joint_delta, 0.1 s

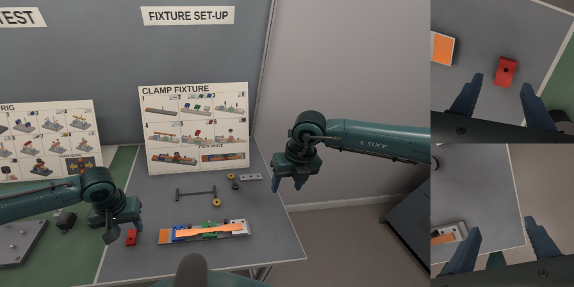R joints 83 57 -94 112 -98 83 -124, 415 -248 145, 0 -1 -100, -1 -100 1, 60. L joints 67 54 -93 113 69 -75 -113, 383 216 53, 0 -2 -100, -8 100 -2, 52. Torso joints 495. Base. Head -6 40. Camera 114 -9 582, 76 -8 -64, -10 -99 0

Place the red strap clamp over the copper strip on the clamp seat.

L492496494496487504500490
